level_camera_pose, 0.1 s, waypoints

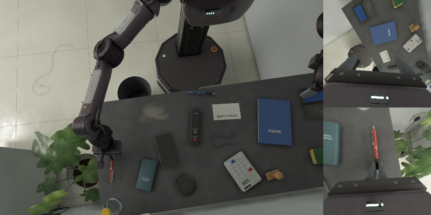R -215 1049 35, 0 95 -30, -100 0 0, 8. L 479 716 268, 7 100 -3, -41 0 -91, 110. Camera 1082, 0 97 23, 100 0 0
R446762259500595470400500500008 L620679317507600497459500409110

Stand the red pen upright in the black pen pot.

R448755259506597476403500478000 L620679317507600497458500409110
